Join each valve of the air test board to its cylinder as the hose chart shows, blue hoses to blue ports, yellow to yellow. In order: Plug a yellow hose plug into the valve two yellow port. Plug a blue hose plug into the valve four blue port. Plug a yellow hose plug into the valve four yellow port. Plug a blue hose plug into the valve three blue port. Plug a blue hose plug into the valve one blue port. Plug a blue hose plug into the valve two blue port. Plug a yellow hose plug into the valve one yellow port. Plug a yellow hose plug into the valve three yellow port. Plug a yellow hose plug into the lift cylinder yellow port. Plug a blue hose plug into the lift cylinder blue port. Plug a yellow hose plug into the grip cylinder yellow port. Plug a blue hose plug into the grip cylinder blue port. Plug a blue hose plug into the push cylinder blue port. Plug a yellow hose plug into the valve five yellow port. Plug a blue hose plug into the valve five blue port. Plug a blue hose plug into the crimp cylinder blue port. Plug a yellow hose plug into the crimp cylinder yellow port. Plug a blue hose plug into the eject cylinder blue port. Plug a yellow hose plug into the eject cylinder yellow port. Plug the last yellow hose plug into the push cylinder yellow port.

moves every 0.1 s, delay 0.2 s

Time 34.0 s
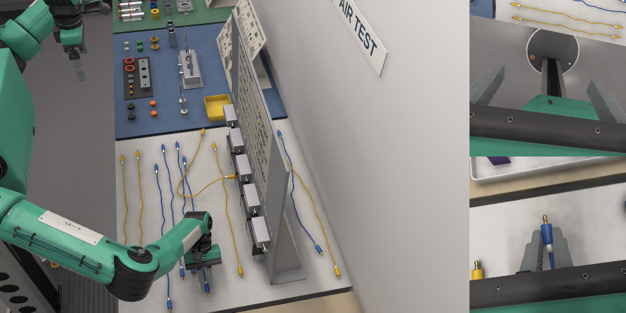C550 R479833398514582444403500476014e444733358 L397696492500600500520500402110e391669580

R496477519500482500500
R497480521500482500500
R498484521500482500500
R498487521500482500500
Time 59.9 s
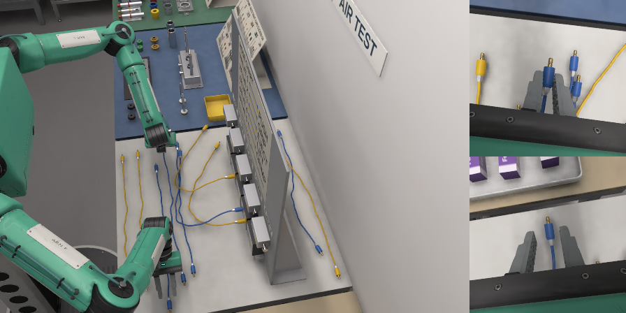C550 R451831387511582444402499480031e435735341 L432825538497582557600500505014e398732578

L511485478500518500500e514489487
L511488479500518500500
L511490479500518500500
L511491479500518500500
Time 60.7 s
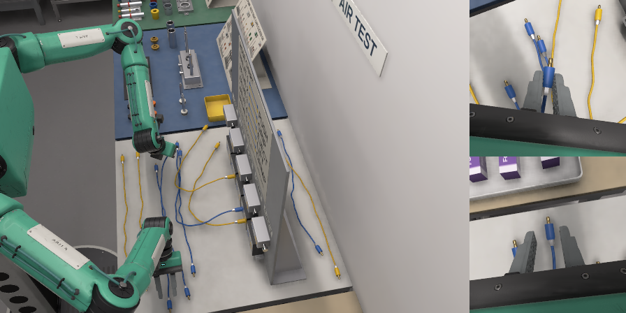C550 R451831388511582444402500480031e435735341 L443816519526582551589500455013e407725569

L513497477500518500500
L514498477499518500500e509493488
L514498478499518500500
L515498478500518500500
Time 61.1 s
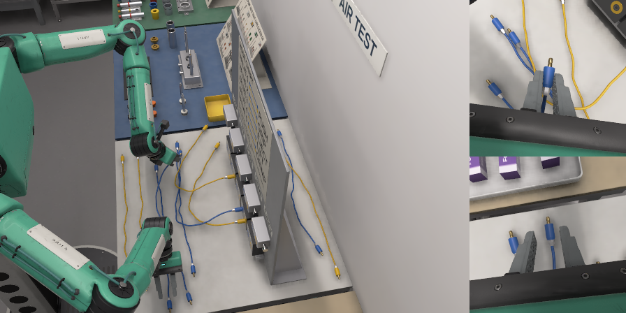C550 R451831388511582444402499480031e435735341 L449815510538582542574500433013e411723564

L516499478500518499500
L517501478500518499500e507495489
L518503478499518500500
L520504478499518500500
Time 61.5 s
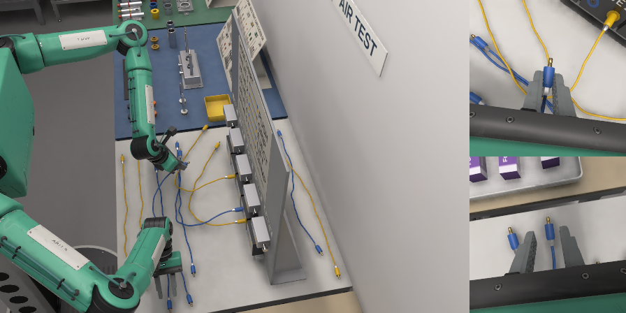C550 R451831387511582444402499480031e435735341 L456816500548582531554500416013e414720560

L523506479499518500500
L526509478500518500500e507500485
L529512479500517500500
L533514482500512499500e507506480
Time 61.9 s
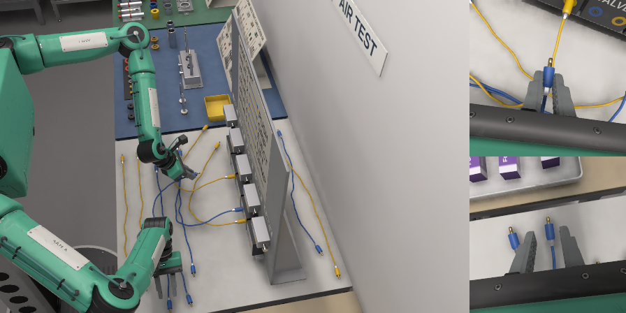C550 R451831387511582444402499480031e435735341 L467819491554582518531500405013e416720555

L535515488499506499500
L534514493499502500500
L531513498e505511481
L526510502
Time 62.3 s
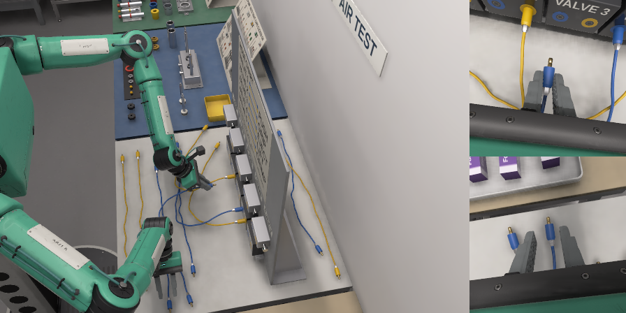C550 R451831387511582444402499480031e435735341 L481825486556582511520500402013e419724547

L522506504
L517503505
L512502504
L505502502
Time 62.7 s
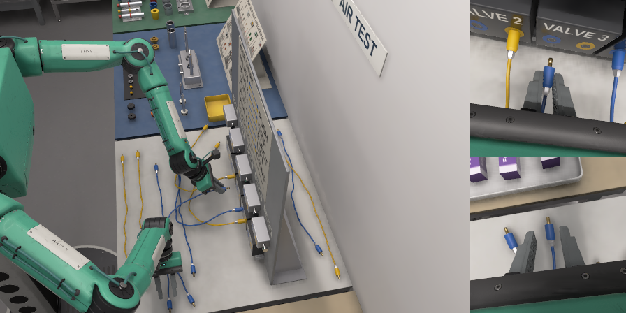C550 R451831387511582444402499480031e435735341 L492829487556582511520500402013e420726543

hold
hold
hold
hold
hold
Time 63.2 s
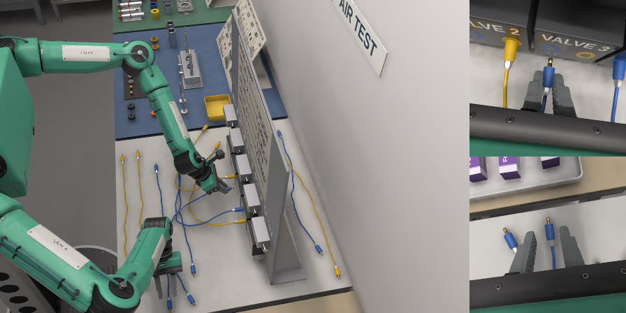C550 R451831387511582444402499480031e435735341 L493829487556582511520499402013e420727542

L498499502
hold
hold
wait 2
L501499502
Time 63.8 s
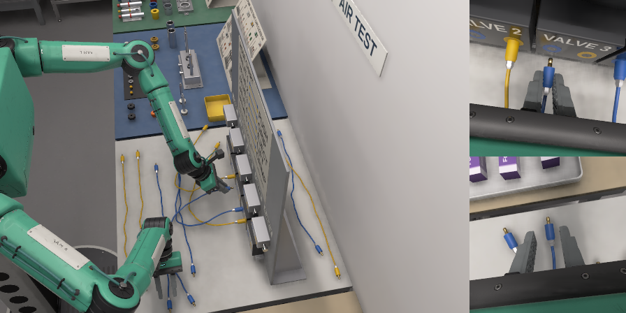C550 R451831387511582444402499480031e435735341 L493829488556582511520499402013e420727543

L503498503501501499500
L504498503
L505498502
L505499502e502499494
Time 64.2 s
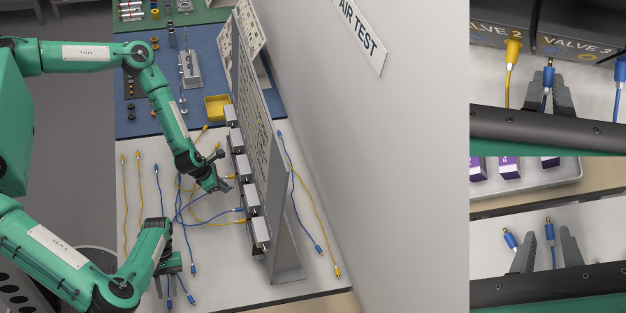C550 R451831387511582444402499480031e435735341 L494829488556582511519500402013e420727542

L505499502
L505499502
L504499502
hold
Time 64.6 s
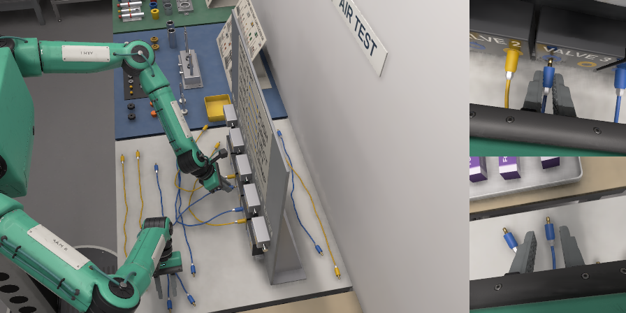C550 R451831387511582444402499480031e435735341 L497829489557582511519500402013e421727541

L502500502
hold
hold
L502499502
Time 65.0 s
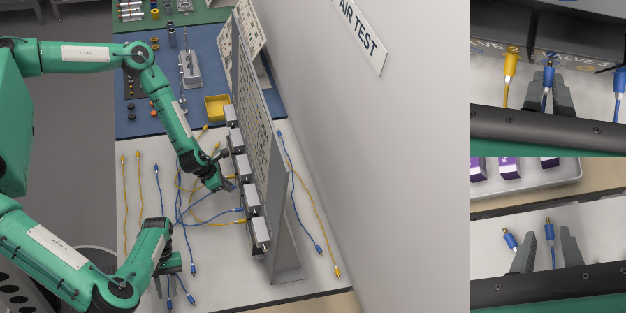C550 R451831387511582444402499480031e435735341 L498829489557582511519500402013e421727541

L505499502
L507499502
L509499502
L510499503
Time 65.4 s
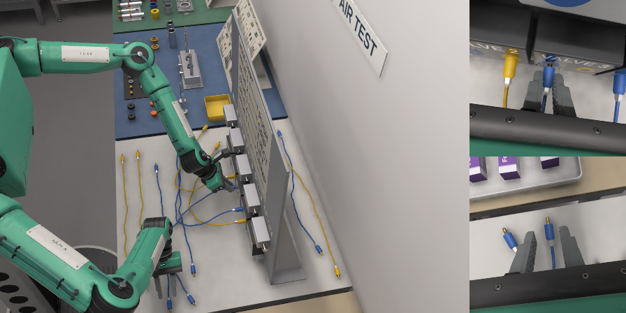C550 R451831387511582444402500480031e435735341 L498829489556582511519500402013e421727540

L509498503
L508498503500500499500
hold
L505498503
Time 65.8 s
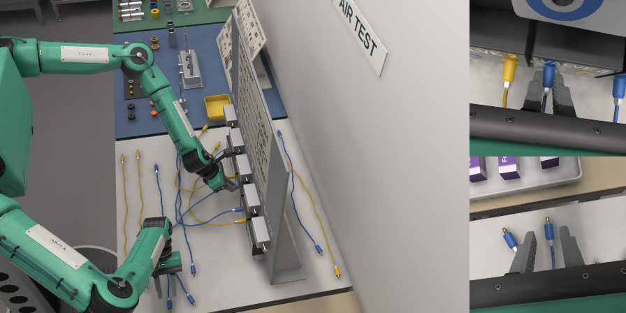C550 R451831387511582444402500480031e435735341 L499829489555583511519500402013e421727539

L502498503
L500498502
L498498502
L497498502
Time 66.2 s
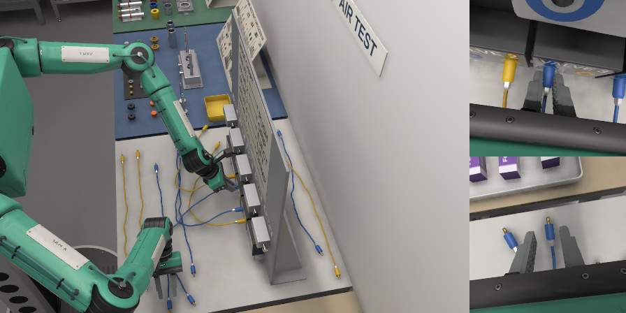C550 R451831387511582444402499480031e435735341 L499829489555583511519500402013e421727540

hold
hold
L498498502500499500515
hold
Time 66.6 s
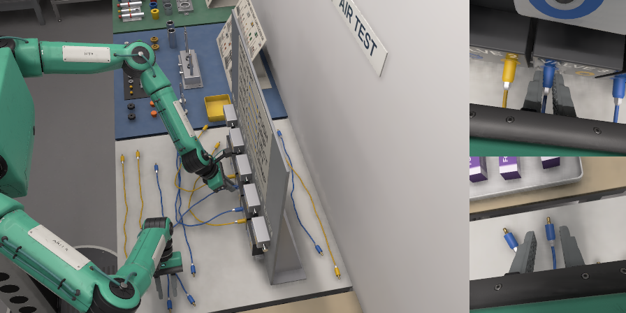C550 R451831387511582444402499480031e435735341 L499829489556582511519500402013e421727541

L498498501
hold
hold
hold
hold
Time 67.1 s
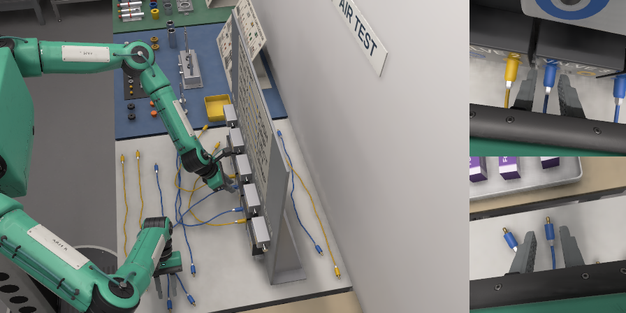C550 R451831387511582444402499480031e435735341 L499829489556582511520500402028e420727541

L493493501
L488487501e500489507
L480480505
L474478509500499500500
L470477515500493500500e495483521
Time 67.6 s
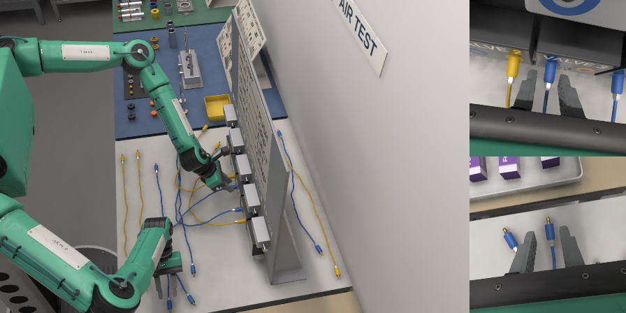C550 R451831387511582444402499480031e435735341 L496826489556582511520500402028e420723544

L470480521500487500500
L470483523500483500500
L473488523500482500500
L476491522500482500500e496497510
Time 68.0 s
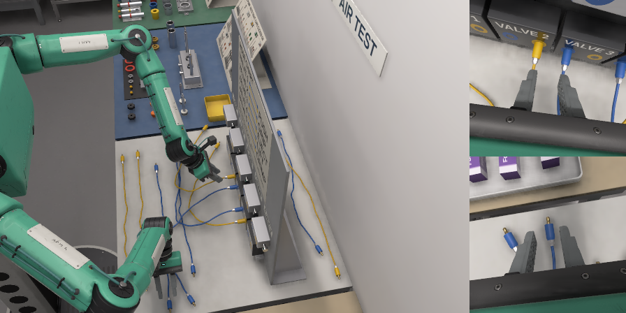C550 R451831387511582444402500480031e435735341 L484817496554582518531500405028e417717554

L478493521501482500500
L480494521501482500500
L482496521500482500500
L483497520500483500500e497502506
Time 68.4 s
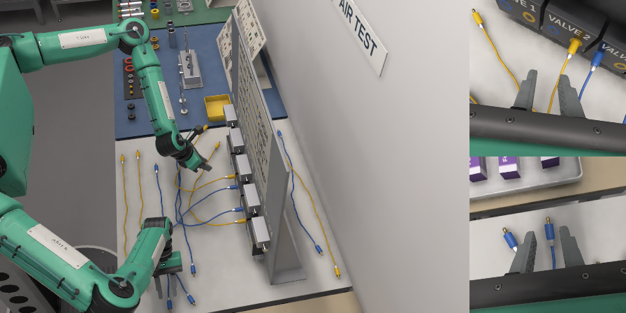C550 R451831387511582444402499480031e435735341 L474813504548582531555500416028e415716558

L482497520500482500500
L482497520500482500500
L482498520500483500500
L482499520500483500500e496504506
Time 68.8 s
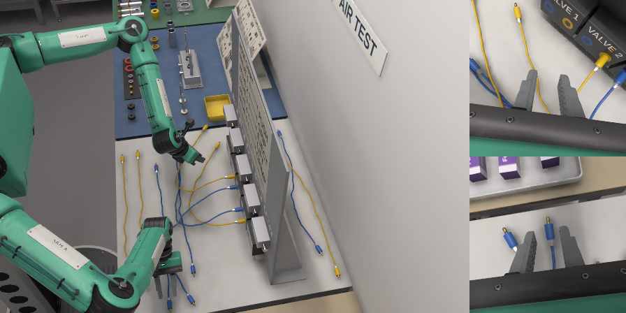C550 R451831387511582444402499480031e435735341 L467812513539582542574500433028e413717562

L482500521501482500500
L482500521501482500500
L482501521500483500500
L482501522500483500500e493504510
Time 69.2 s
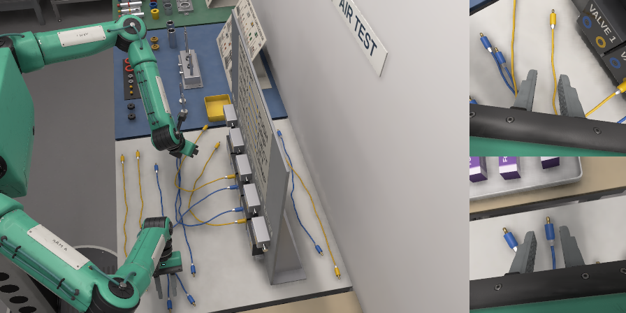C550 R451831387511582444402499480031e435735341 L460812521527582551588500453028e411719565

L483502522500483500500
L483504525500482500500
L482507527500482500500
L482509528500483500500e489507513
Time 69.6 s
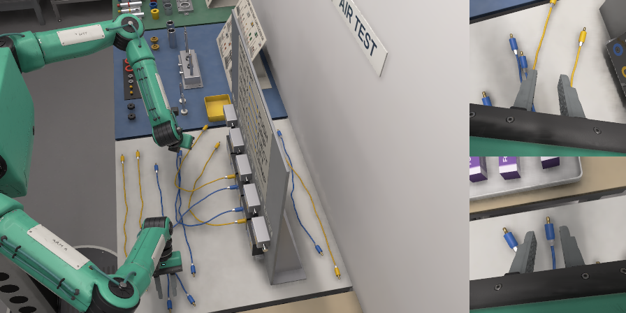C550 R451831387511582444402499480031e435735341 L453813530514582556597500477028e407721571

L483512529500483500500
L484516528500485500500
L485520526500487500500
L488523520500492500500e493511505
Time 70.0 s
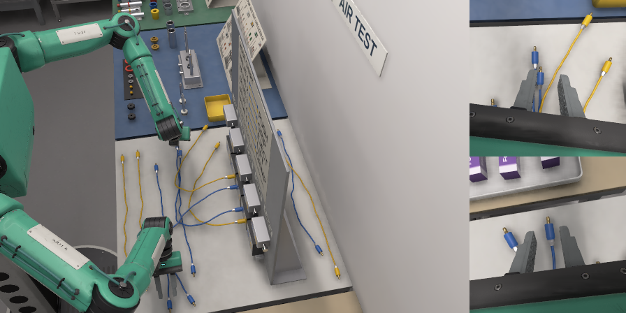C550 R451831388511582444402499480031e435735341 L446818541499582557600500502028e401725577

L492522514
L496518507
L498513503
L499506501
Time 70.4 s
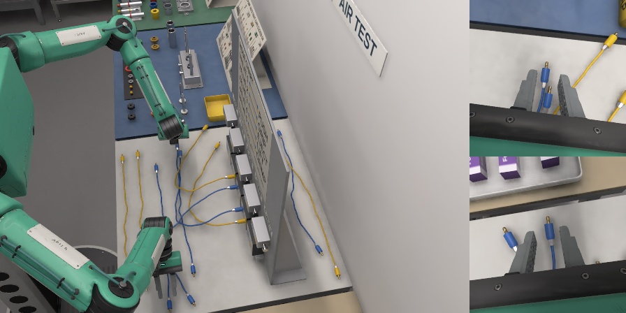C550 R451831388511582444402499480031e435735341 L442827549493582557599500511028e399729578

L499502500
hold
L499499500
hold
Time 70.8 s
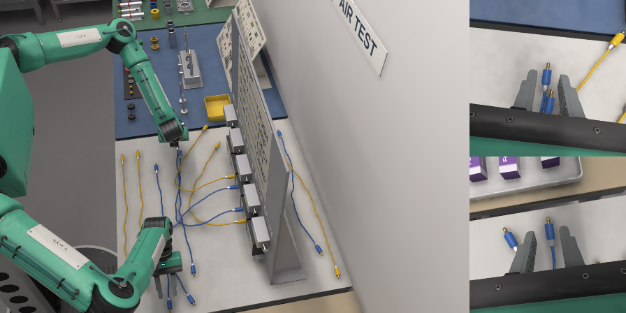C550 R451831388511582444402499480031e435735341 L442830549494582557599500511028e399730578

hold
hold
L500499499
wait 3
L498505503500499500503
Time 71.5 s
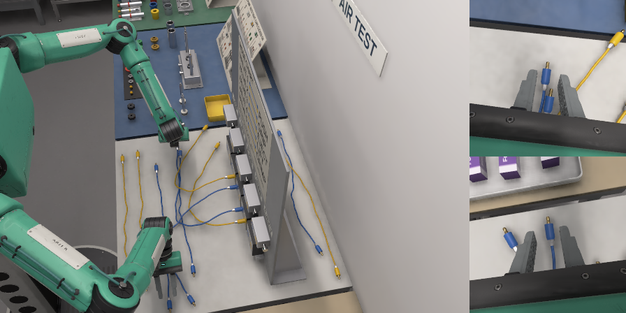C550 R451831388511582444402499480031e435735341 L442830549494582557599500511028e399730578

L498512505
L499518505500498500495
L499520504500498500494
L499519502e503510492
L499515501
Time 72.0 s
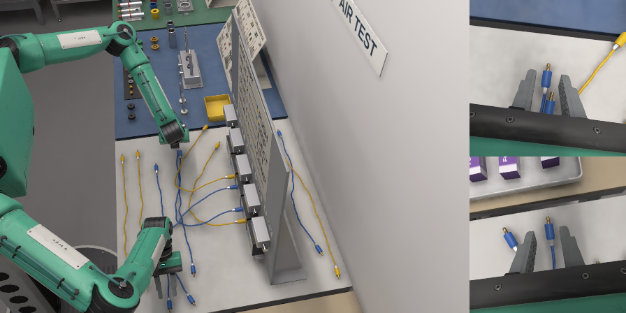C550 R451831388511582444402499480031e435735341 L442836551492582557599500513025e398735576

L500511499
L499507499
L500503499
hold
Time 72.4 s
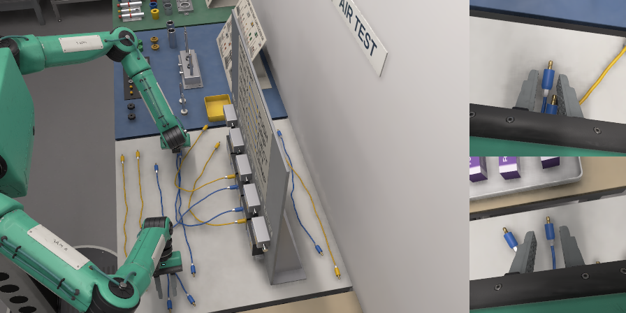C550 R451831388511582444402499480031e435735341 L442842551492582557599500514025e399737574

L499501500
L499501500499500500475
hold
hold
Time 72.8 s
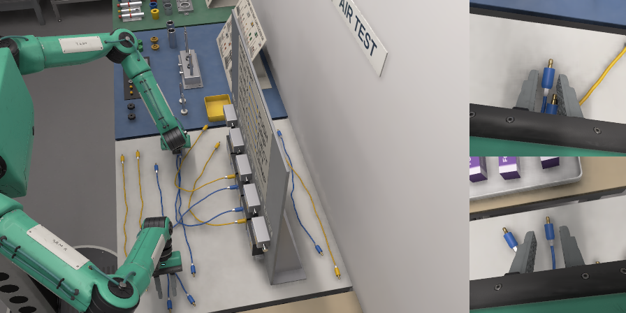C550 R451831388511582444402500480031e435735341 L442842551492582557599500514025e399738574

hold
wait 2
L498494500500501500500
L498486499500503500500
L501480499500507500500
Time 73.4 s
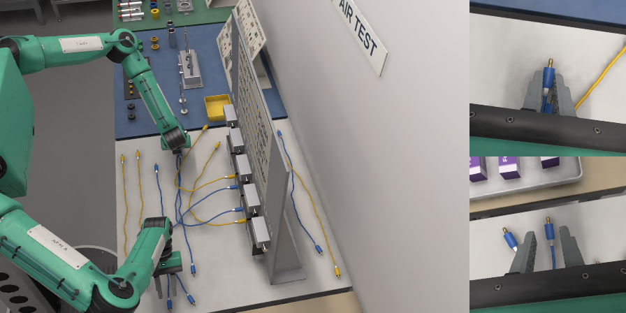C550 R451831387511582444402499480031e435735341 L442842551492582557599500514014e399737574

L502479498500512500500
L503480497500515500500e494494509
L506480497500517500500
L506483497500518500500
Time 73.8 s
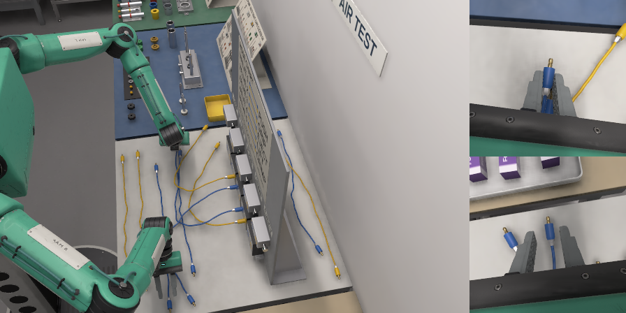C550 R451831388511582444402499480031e435735341 L443835550500582557600500501014e397732578

L508484496501519499500
L508486494501518500500
L509487493500518500500
L510489492500518500500e501488502
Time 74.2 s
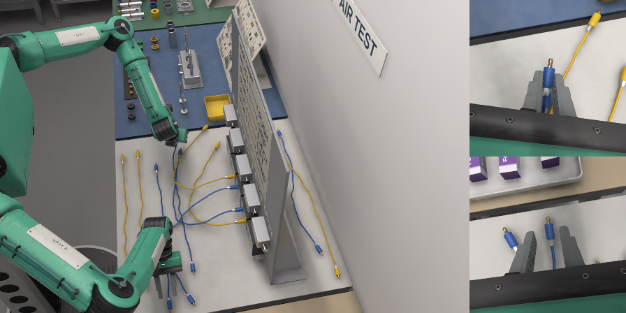C550 R451831388511582444402499480031e435735341 L446828549515582556597500475014e396728581

L510491492500518500500
L511494492500518500500
L511495492499518500500
L512496492499518500500e502491501
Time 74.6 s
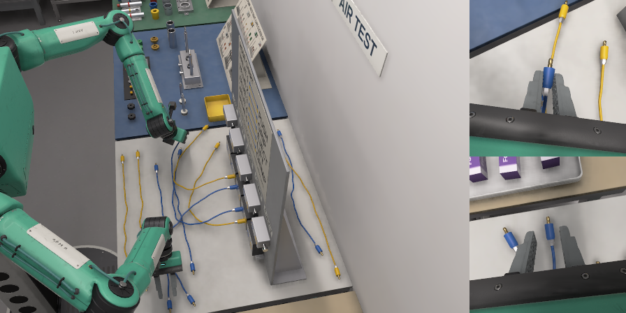C550 R451831388511582444402500480031e435735341 L451824545528582550587500450014e396724582

L512497491500518500500
L514498490500519500500e498500502
L515499491500519499500e493506505
L515501493500518499500
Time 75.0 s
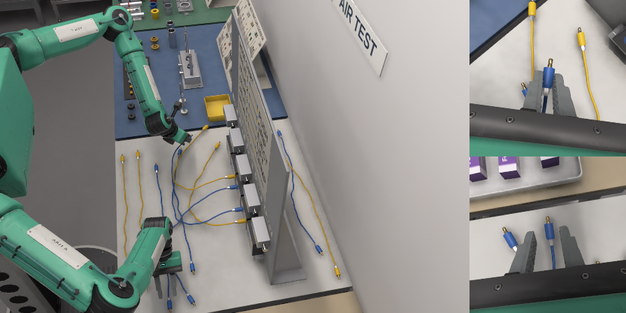C550 R451831388511582444402499480031e435735341 L456823542540582541571501430014e396721583

L514502493500518500500
L515502492500518500500
L516503492499519500500
L517504493499518500500e499503500
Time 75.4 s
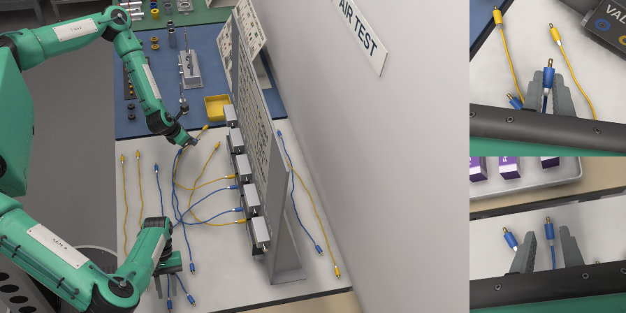C550 R451831388511582444402499480031e435735341 L463823539550582529550501413013e395722584

L519505495500518500500e498507500
L522507495500514499500
L526507496500510499500
L525507497500505500500
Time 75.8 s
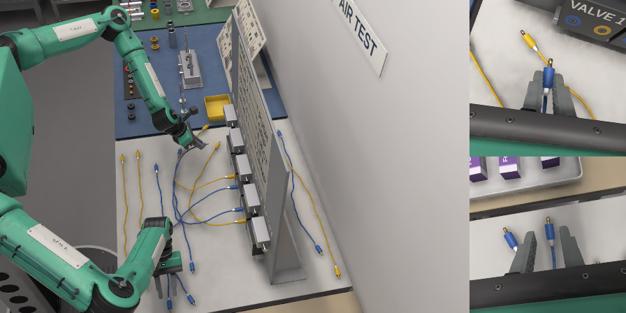C550 R451831388511582444402500480031e435735341 L471826536555582515526500403013e394724584

L521505499500502500500
L516503500
L511501501
L505499502e506498494
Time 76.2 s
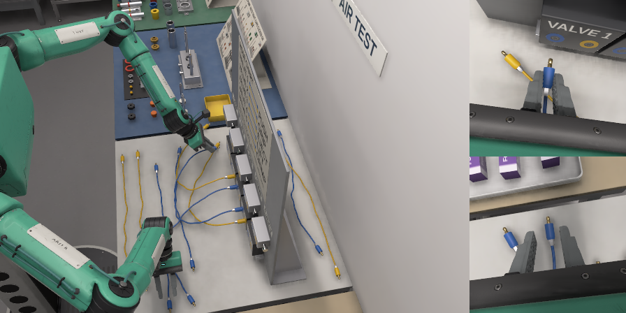C550 R451831388511582444402499480031e435735341 L481829535556582511519500402013e398725580

L501499501
hold
hold
hold
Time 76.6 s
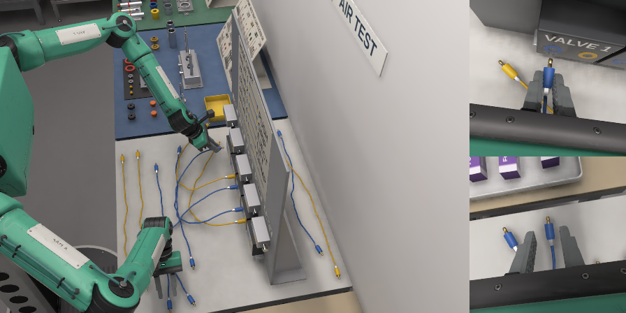C550 R451831388511582444402499480031e435735341 L484829536556582511520500402013e400725578

hold
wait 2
L501498500
L504498501
L506498501
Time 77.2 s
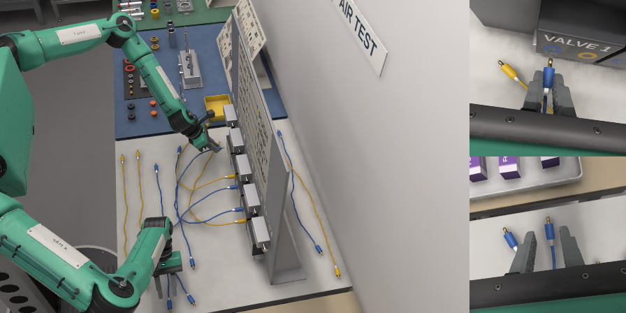C550 R451831388511582444402499480031e435735341 L484829536556582511520500402013e400725578

L505499501
L505498501
L504498501
L504499500
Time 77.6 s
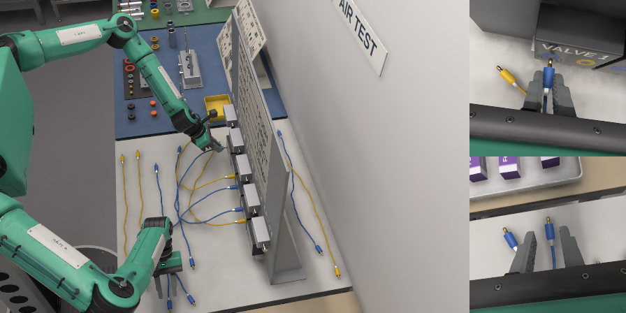C550 R451831388511582444402499480031e435735341 L487829536556582511520500402013e401725577

L504499500
L503499500
hold
hold
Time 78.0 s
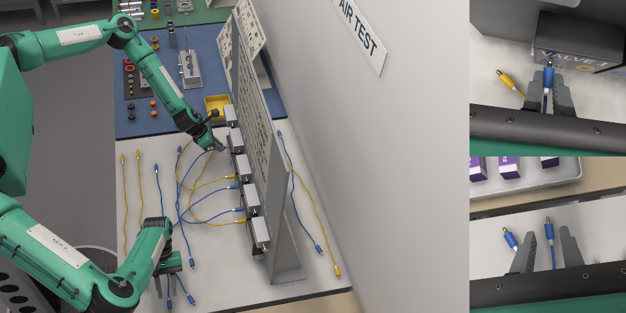C550 R451831388511582444402500480031e435735341 L488829537556582512520500402014e401725576

hold
L503499500
L506499500
L508499500
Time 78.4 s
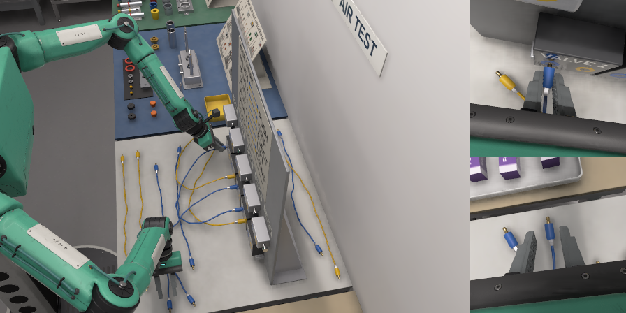C550 R451831388511582444402500480031e435735341 L488829537556582512520500402014e402725576

L509500501
L510500501
L509500501
L509499501
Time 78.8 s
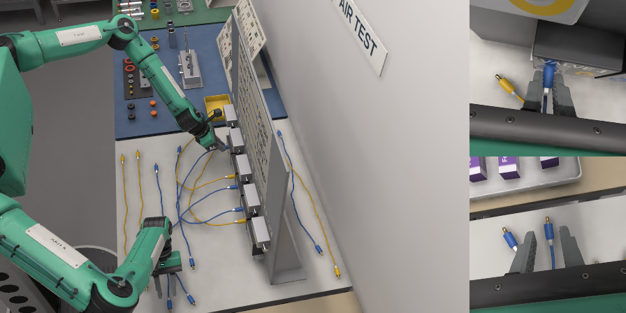C550 R451831388511582444402500480031e435735341 L490829537555582512520500402013e402725575

L508499501
L506499500
L503499499
L500499498e501500499
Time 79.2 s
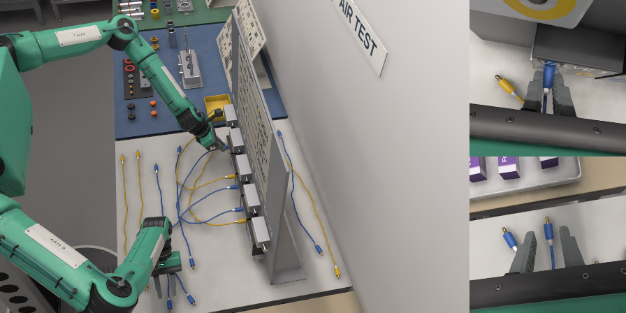C550 R451831388511582444402500480031e435735341 L490829537555583512520500402013e403725575

L497499497
hold
hold
L497499497499501500500
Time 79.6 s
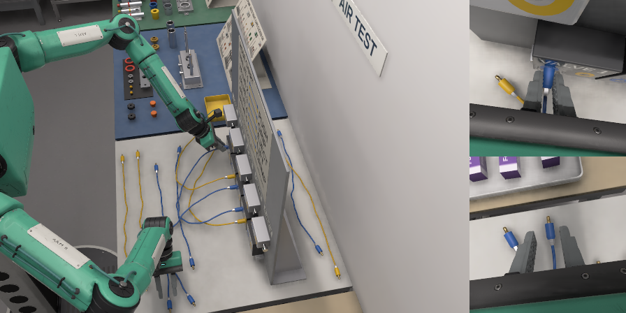C550 R451831388511582444402499480031e435735341 L490829537556582512520501402013e402724575

hold
L497499497499501500515
hold
hold
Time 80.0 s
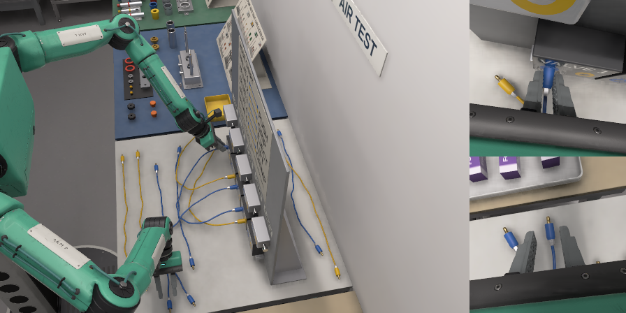C550 R451831388511582444402499480031e435735341 L490829537556582511520500402019e402725576

hold
hold
hold
L499499500
L498498500
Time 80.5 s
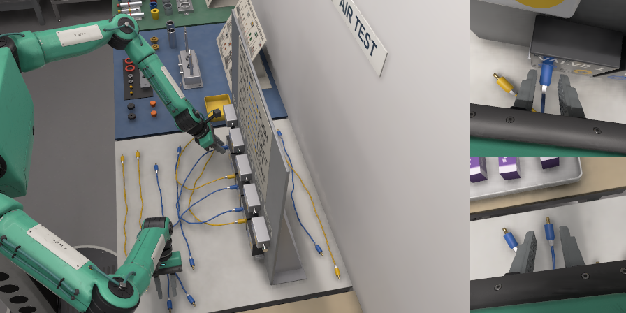C550 R451831388511582444402499480031e435735341 L489829536556582511519500402028e402725576

L494493500
L488487500
L481480501
L475476503500499500500
L469475506500496500500e485484519
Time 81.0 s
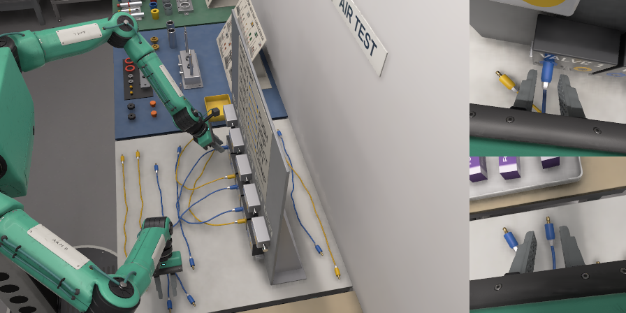C550 R451831388511582444402499480031e435735341 L486826536556582511519500402028e399722580

L464476508500492500500
L461478509500488500500
L460480509500484500504e485493514
L462482510500482500500
